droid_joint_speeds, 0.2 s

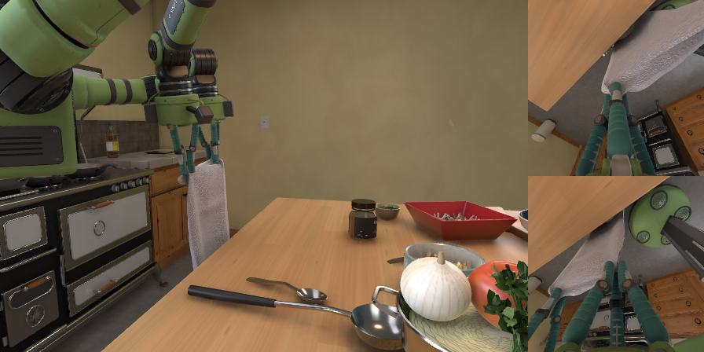R joints 131 28 -115 136 -73 60 143, 322 -57 181, 11 8 -99, -70 -70 -13, 7. L joints 93 28 -81 113 91 -95 25, 423 47 185, 10 -5 -99, -86 -50 -6, 7. Torso joints 809. Camera 121 -745 271, 48 86 -15, 87 -49 0

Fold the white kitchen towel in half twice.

[-0.13, -0.07, -0.12, -0.04, -0.14, -0.03, 0.03, 0.96, -0.10, -0.04, -0.08, -0.06, -0.10, 0.06, -0.03, 0.96, 0.000]
